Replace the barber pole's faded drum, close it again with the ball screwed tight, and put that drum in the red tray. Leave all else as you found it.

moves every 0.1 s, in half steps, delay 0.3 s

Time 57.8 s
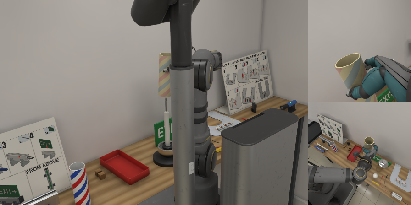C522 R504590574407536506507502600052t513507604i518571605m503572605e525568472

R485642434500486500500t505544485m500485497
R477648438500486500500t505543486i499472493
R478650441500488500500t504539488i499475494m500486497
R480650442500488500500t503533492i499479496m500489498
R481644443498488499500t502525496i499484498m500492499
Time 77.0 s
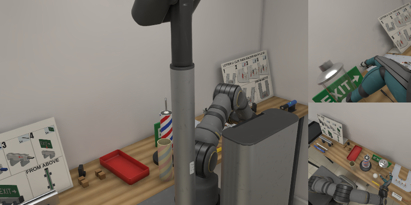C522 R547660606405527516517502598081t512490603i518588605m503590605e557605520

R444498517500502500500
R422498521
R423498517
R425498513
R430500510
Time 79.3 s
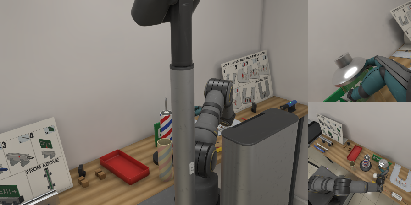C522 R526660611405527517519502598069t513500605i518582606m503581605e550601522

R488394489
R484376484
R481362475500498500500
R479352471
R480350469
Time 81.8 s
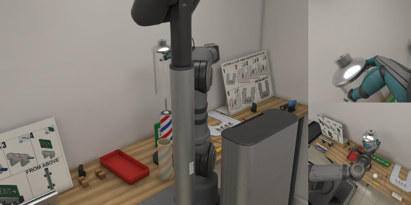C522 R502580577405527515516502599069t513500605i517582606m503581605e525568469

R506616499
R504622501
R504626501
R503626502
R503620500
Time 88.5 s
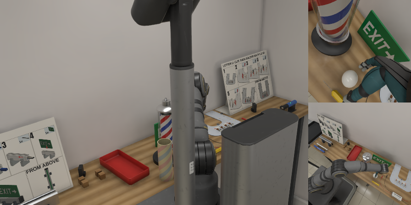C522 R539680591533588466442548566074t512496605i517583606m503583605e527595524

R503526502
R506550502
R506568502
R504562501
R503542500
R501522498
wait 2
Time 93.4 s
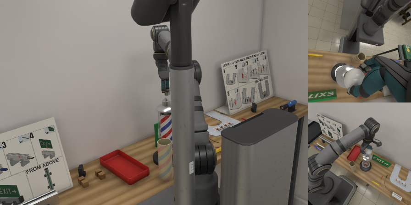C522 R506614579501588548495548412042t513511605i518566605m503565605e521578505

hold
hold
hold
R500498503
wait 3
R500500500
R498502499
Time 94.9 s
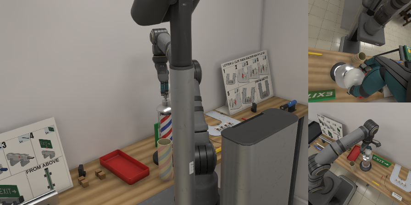C522 R505616578500588548496548412042t513511605i518566605m503565605e521577504

R500508500
R502506501
hold
hold
R497500500500550500500
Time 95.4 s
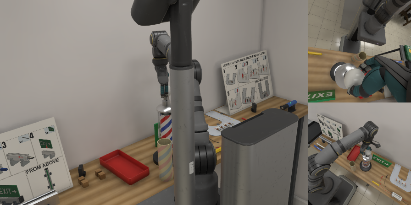C522 R505619579500588548496548412042t513511605i518566605m503565605e521577504

R492500501500598500500
R487500505500636500500t506541485
R485500507500644500500
R487500508500646500500
R490498510499646502500
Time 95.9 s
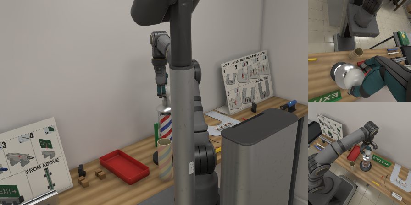C522 R505619578516587546466548419042t511512605i518566605m503565605e520577504

R492498511499646502500t505540485i498473492m501484495
R495498511499646502500t505540486i498474493
R496498512500646500500t505539486
R499498512502646501500i500475493
R500498510503646500500i500475493m502484495
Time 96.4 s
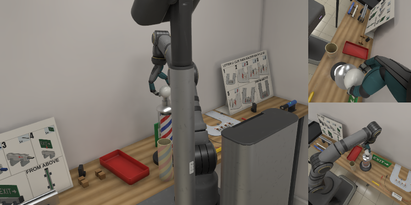C522 R503619577548587505413549494042t513511605i517566605m503565605e518579507

R504498508503646500500
R505496506500646500500
R507496505502646501500
R508496503502646501500
R508496499501644498500
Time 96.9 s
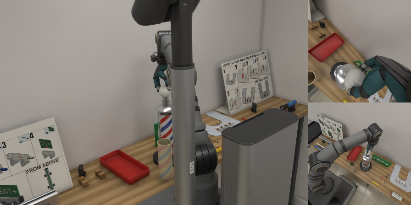C522 R502619578527587459457549576042t511510604i517565605m504565605e517578506

R509498497501644498500
R509498494501646498500t508540486
R506498492500646500500
R502498490500646500500
R501498488500646500500e480500491
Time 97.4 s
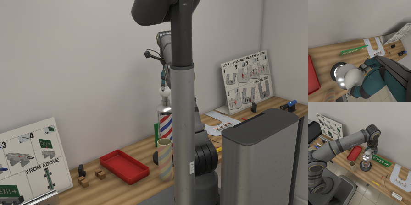C522 R502619580476588458549548573042t511511604i517566605m504565605e515576502

R499496487501646498500
R496496488501646498500t506541486i499474493
R494498488498646499500
R492498490498646499500
R491498491500638500500t504532491i499479495m500487496
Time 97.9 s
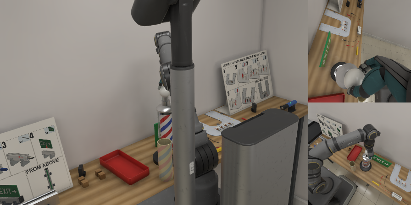C522 R503619580452588504587548489042t513511605i517566605m504565606e512576499

R492498497500598500500t501511499i500492499m500495499
R496498499500544500500t500499500i501500500m501500500
R502498504500468500500t500498500i500501500m501501500
R506498509500408500500t500498500i500501500m501501500
R508500513499368502500t500498500i499501500m500501500
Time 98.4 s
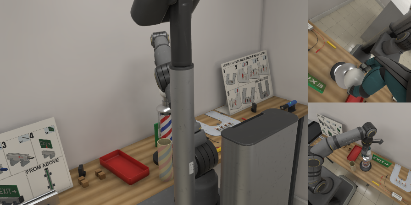C522 R505619579474588541543548424043t513511605i517567605m503566606e508577499

R507500515498356499500t500494500i500504500m500504500
R503500517500354500500t500491499i500510500m500510499
R500498514500356500500t500491500i501513500m500514499
R496498512500356500500t500495500i501507500m500507500
R494498513500356500500i500499500m500501500
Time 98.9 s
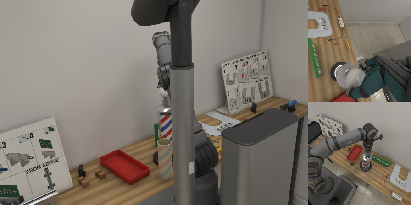C522 R504619581454588513583548470054t513506605i517573606m504571606e510576499

R492498511500356500500i500496500
R489500509500356500500t500501500m500498500
R488500506499356502500
R486500502499356502500
R488500499499356502500
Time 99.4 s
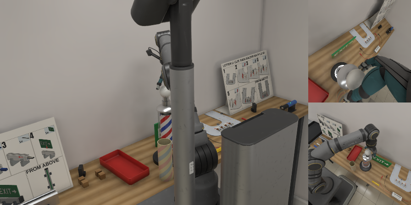C522 R501619580467588465564548560068t513499604i518579606m504580605e513576501

R488500499500356500500
R488500496500356500500
R489500495500356500500
R490500490499356502500
R494500488499354502500
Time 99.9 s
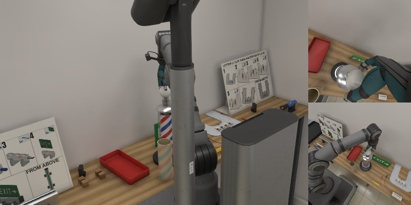C522 R501619578517587454476548584066t513500604i518579606m504579606e516578504

R496500488499354502500
R499498487500356500500
R502498487500356500500
R505498486500356500500
R509498487500356500500
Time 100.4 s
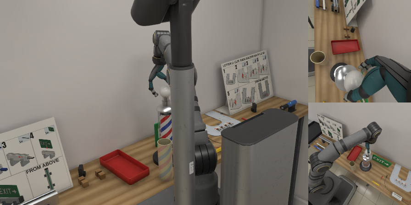C522 R502619577548588494414548515066t513500604i518579606m504579606e517579507

R512500489500356500500
R513500492498356499500
R512500496498362499500
R509500501498396499500
R505500503500438500500t500503500i500499500m500498500
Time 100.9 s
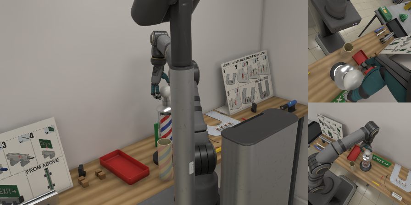C522 R504619577527587540447548430066t513500604i518579606m504579606e519578505

R503500502500472500500t500509500i500493500m500492500
R502498501500488500500t500512500i500489500m500488500
Rt500511500i500490500m500489500
Rt500504500i500495500m500495500
R500500500t500505499i500497499m500498499
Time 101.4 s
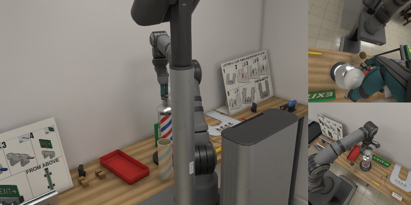C522 R505619578500588548496548412057t513505605i518575606m504574606e520577504

Rt501522496i500486498m500493498
Rt503537489i499476495m500487496
R499500502500508500500t504541485i499473493m500486496
R494500501500548500500t504542484i499472492m500484496
R489500502500596500500t504539486i499474493
R488500504500632500500t503534490i499477495m501487497
R487502505500644500500t502527493i499482497m501490498
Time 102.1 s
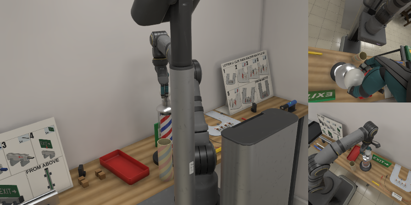C522 R505619578500588548497548412043t513512604i518568605m503567605e520577504

R489502509500646500500t501520496i499487498m501493499
R489504512500646500500t501515497i499491499m500495499
R491502513500646500500t501512499i500494500m500496500
R495500514502646501500t501510499i500496500m500497500
R498500513502646501500t502514499i500494500
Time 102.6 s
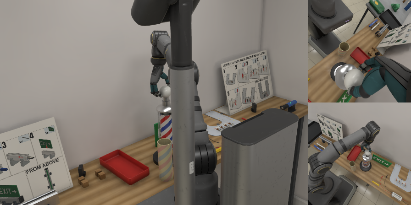C522 R504619577537588530430548448043t512511605i518567605m504566605e519579506

R501498513502646501500t503522497i499491499m500495499
R504500512500646500500t505531493i499485497m500491498
R505500511500646500500t506532492i499484497
R507500507500646500500
R508500506501646498500t506528494i499485497
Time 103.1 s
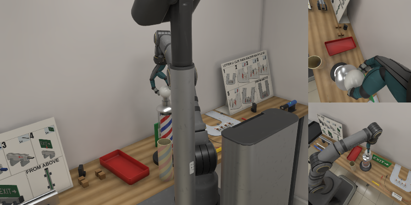C522 R502619577544588480422548540044t510509604i518566606m503566605e517579507

R510502502501646498500t506525495i499487498m501492498
R510502500500646500500t506521496i500489498m501493498
R509502497500646500500t506518498i500492499m501494499
R509500494498646499500t506515498i500493499m501495499
R506500492498646499500t507515498i499492499m501494499
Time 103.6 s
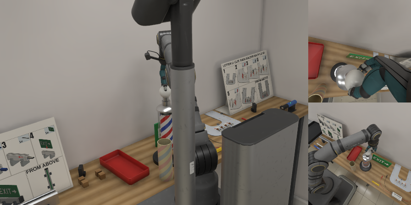C522 R501619579496588452511548587043t510511604i517567605m503566605e516577503

R504500491498646499500t506518498i499490499
R502502487498644499500t506524495i499485497m501490498
R499502487498644499500t506529493i499481497m501488498
R496502488500646500500t506530492i500480496m501487497
R494502488500646497500t505529492
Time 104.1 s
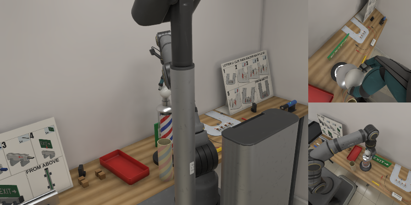C522 R502619580457587477579549537044t512511604i517568605m503568605e514576500

R491502489498646499500t504527493m500488497
R490502490498638499500t502520496i499486498m500491498
R492502494500598500500t500507499i499495500m500497500
R496502499500544500500t499500500i500501500m500501500
R500502503500468500500t499499500i500501500m500502500
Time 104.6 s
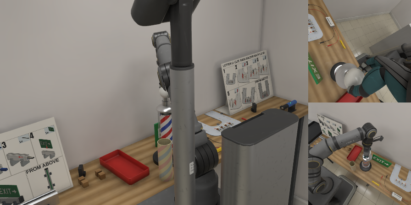C522 R504619580464588532563548439043t515512605i518568605m503567605e510576499

R504500508499408502500t499499500i500502500m500502500
R506500512500370500500t499499500i500502500m500503500
R507498515500358500500t499494500i500505500m500506500
R504498515500356500500t499489500i500511500m501512500
R501500513500356500500t499491500i500509500m501508500
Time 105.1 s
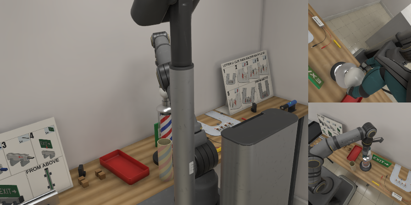C522 R504619580463588531563548439048t514510605i518571605m503570605e510576499

R498500513500356500500i500503500m500503500
R495500514500356500500i500498500
R492500511500354500500m500499500
R489500509500354500500
R488500506500356500500
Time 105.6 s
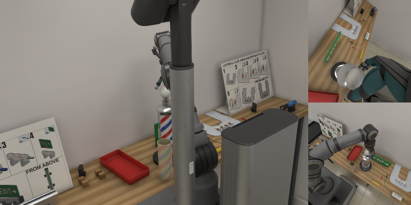C522 R502619580456588482583548529068t512500605i518580606m503579605e513576499

R488498504500356500500
R487498501499356502500t500501500
R488500496499356502500
R489502495499356502500
R491500491500356500500
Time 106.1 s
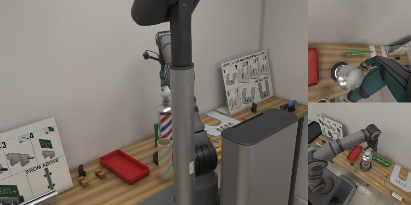C522 R501619579497588452512548587067t512499605i518579606m504579605e515577502

R492500490500356500500
R492500490499356502500
R496502488499356502500
R499502487499356502500
R504500488500356500500
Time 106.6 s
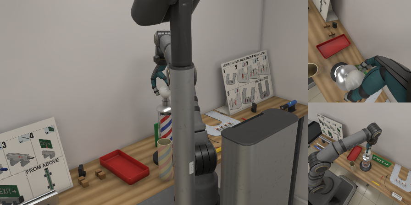C522 R502619577541587475428548550066t512500605i518579606m504579605e517578505

R505500489500356500500
R507500490500354500500
R509500491500362500500
R506500495500396500500
R504500498500438500500t500502500i500498500m500497500
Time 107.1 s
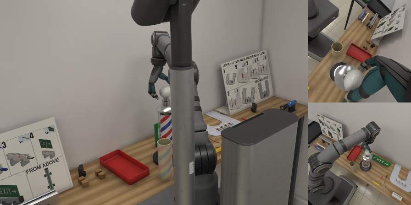C522 R503619577544588521419548467066t512500605i518579606m504579605e519579506

R503498500500472500500t500508500i500493500m500492500
R500498500500488500500t500511500i500489500m500488500
Rt500511500i500489500m500489500
R500500500t500504500i500499500m500499500
Rt501516498i499494499m500498499
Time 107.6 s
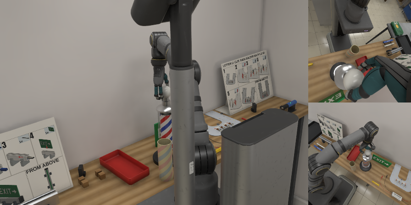C522 R504619577519588544461548421057t513505605i518574606m504574605e520577505

Rt502532493i499483497m500493498
Rt504541487i499476495m500489497
R498500499498508499500
R494500501498548499500t505542484i500473492m500486496
R491500503500596500500t505538487i500476493m500487497
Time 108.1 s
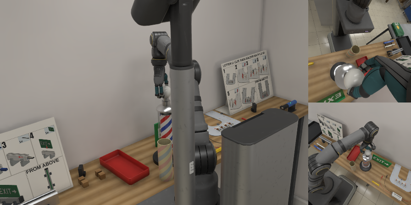C522 R505619578518588545462548421044t512510605i517567605m504566605e520577505

R488502506500632500500t505532491i499480496m501490498
R489500509500646500500t504524495i498486498m501493499
R492500511499648502500t504518498i499491499m500496500
R495500511500648500500t504514498i499494499m500497500
R498500510502648501500t505512499i500496499m500498500
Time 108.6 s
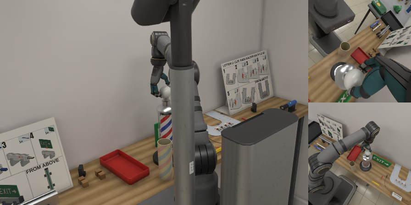C522 R504619577540587528426548453043t511510604i518566605m503565605e519578506

R499500512502648501500t505509500i500497500m500498500
R502500511502648501500t505514499i500494500m500497500
R504500508500648500500t506523496i499489498m500494498
R507502507500648500500t506533492i499482496m501490497
R507502505500648500500t507535490i499480495m501488497
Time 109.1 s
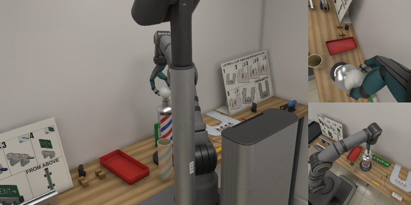C522 R502619577542588477425548546045t511509605i518567605m503566605e518579506

R508500503500648500500t506533491m501489498
R510500500500648500500t507531492i500482496
R509500497501648498500t506527494i500484497m501490498
R507500493501648498500t506522496i500487498m501492498e480492479
R506500492501648498500t505517498i500490499m500493499
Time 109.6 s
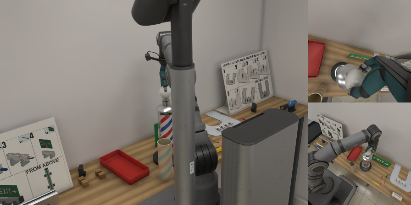C522 R501620579498587451508549587043t511511604i517566605m503566605e516577503

R502500490500648500500t504514498i500492499m500494499
R501502488500646500500t503512498m500495499
R499502487500646500500t503514498i499490499m501493499
R496502488501648498500t503520497i499485498m501491498
R495502489498648499500t503528493i499480496m501488497
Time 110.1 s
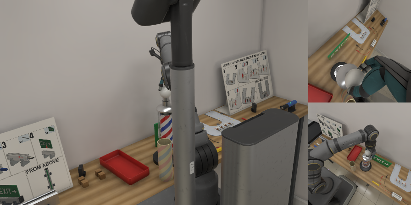C522 R503619580456587480582548531044t513512604i518568605m503567605e513576499

R492502490498648499500t503530492i499479496m501487497
R490500490498640499500t502523495i499484497m500491498
R492500494500600500500t501508500i500495500m500497500
R497500498500546500500t500499500i500501500m500501500
R500500503500468500500t499499500i500502500m500502500
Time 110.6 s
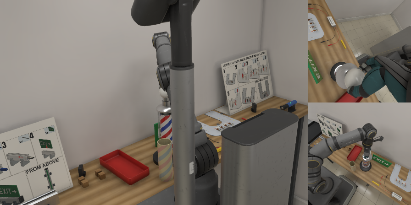C522 R504620580463588531564548440043t514512604i517568605m503567605e510576499

R504500508500408500500t499499500i500502500m500502500
R506500512500370500500t499498500i500502500m500503500
R505498513500358500500t500494500i500505500m500506500
R504500515500356500500t500490500i500510500m501510500
R500500514500354500500t499492500i500508500
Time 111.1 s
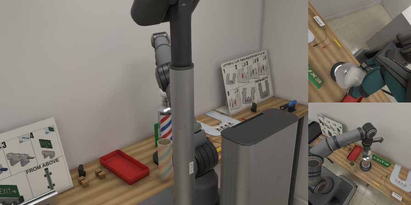C522 R504620580463588531565548441048t514509605i517571605m503569605e509577499

R497500515500354500500i500503500m500504500
R494500513500356500500i500499500
R492500511500356500500
R489500509500356500500
R485500507500356500500
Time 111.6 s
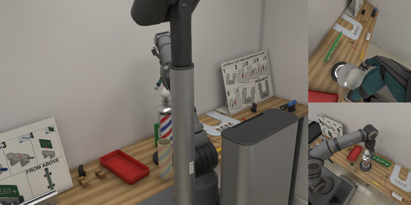C522 R502620581454588486585548521067t513500605i518580605m504579606e512576499

R485500504500356500500
R487500501502356501500
R488500496499356502500
R490500493499356502500
R490500490499356502500
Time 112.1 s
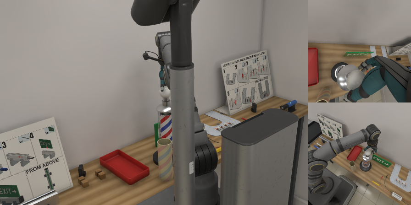C522 R500620579498588452510548587067t513499605i518579605m503579606e515577502

R494500488500356500500
R495500487500354500500
R496500488500354500500
R501498488499356502500
R502500490500356500500
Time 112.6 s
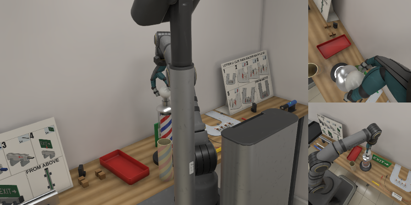C522 R501620577538588471433548556067t513499605i518579605m503579606e517578505

R505500489500356500500
R507500490500356500500
R509500491498362499500
R508500496500396500500
R504500498500438500500t500502500i500498500m500498500
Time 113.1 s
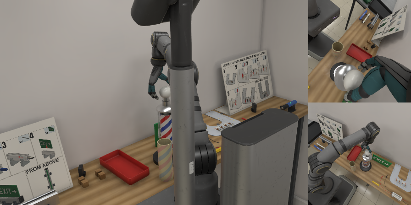C522 R503620577540588526424548456067t513499605i518579605m503579606e518578506

R503498500500472500500t500507500i500492500m500492500
R503500500498488499500t500511500i500488500m500488500
Rt500511500i500489500m500488500
Rt500509500i500496500m500495500
Rt500502500i500499500
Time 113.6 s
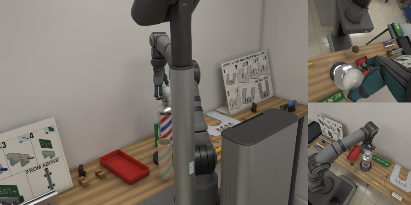C522 R504620577519588544462548421062t513502605i517576605m503576606e519577505

Rt501518498i500489498m500496498
Rt503534492i500478495m501490497
R499500502500508500500t504542486i499474492m501487496
R493500503500550500500t504541487
R489500505500596500500t504541486i499472492m500486496
R487500508500632500500t504535490i500476494m500488497
R489500509500644500500t503529493i500481496m500490498
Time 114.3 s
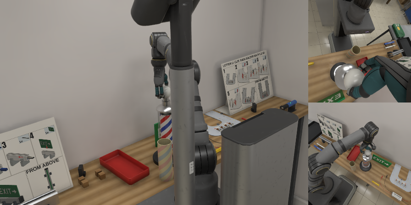C522 R505620578518588544463548420043t512510605i518565605m504565605e519578505

R492498511502646501500t503521496i499487497m501494499
R496498512502646501500t503516498i499490499m500496500
R498498513502646501500t503512499i499493499m500497500
R501498513500648500500t504510500i499495500m500498500
R504498512500648500500t504508500i499495500
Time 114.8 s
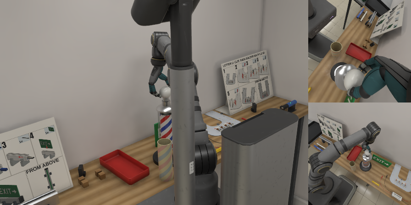C522 R503620577547587513415549479043t511509605i518565605m503564605e518579507

R506498509500648500500t505514499i500493499m500497499
R508498506502646501500t505522497i500488498m501494499
R509498504502646501500t506532492i499481495m501490497
R509498501500646500500t507534491i499479494m501488497
R508498499500648500500t507531493i499480495m500489497
